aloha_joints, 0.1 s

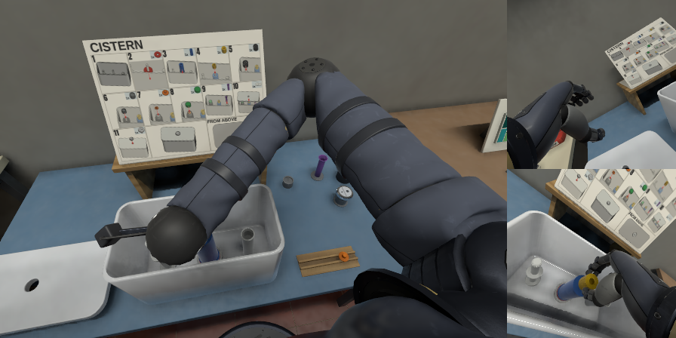R joints 91 13 -105 129 56 -105 138, 381 -22 202, 1 2 -100, 94 -35 0, 25, tips 15 27 124, 24 66 125, 6 68 125, -10 43 56, -22 42 51. L joints -51 62 64 125 -70 39 160, 429 381 364, 47 -36 -81, -77 28 -57, 65, tips 15 -6 124, 21 -86 126, 4 -87 126, -13 -87 122, -27 -87 110. Torso joints 702. Base. Head -26 49. Camera 120 -34 670, 59 -28 -76, -44 -90 0
[-0.890, 1.083, 1.119, 2.185, -1.230, 0.688, 2.797, 0.68, 0.015, -0.006, 0.124, 0.021, -0.086, 0.126, 0.004, -0.087, 0.126, -0.013, -0.087, 0.122, -0.027, -0.087, 0.110, 1.595, 0.227, -1.835, 2.258, 0.976, -1.832, 2.401, 0.26, 0.015, 0.027, 0.124, 0.024, 0.066, 0.125, 0.006, 0.068, 0.125, -0.010, 0.043, 0.056, -0.022, 0.042, 0.051, 0.702, 0.000, 0.000, 0.000, -0.452, 0.861]

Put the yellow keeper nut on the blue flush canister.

[-0.890, 1.076, 1.106, 2.185, -1.229, 0.680, 2.783, 0.68, 0.015, -0.006, 0.124, 0.021, -0.086, 0.126, 0.004, -0.087, 0.126, -0.013, -0.087, 0.122, -0.027, -0.089, 0.109, 1.600, 0.222, -1.861, 2.260, 0.966, -1.813, 2.412, 0.11, 0.017, 0.039, 0.121, 0.023, 0.060, 0.123, 0.006, 0.061, 0.123, -0.010, 0.042, 0.056, -0.022, 0.042, 0.051, 0.707, 0.000, 0.000, 0.000, -0.449, 0.861]
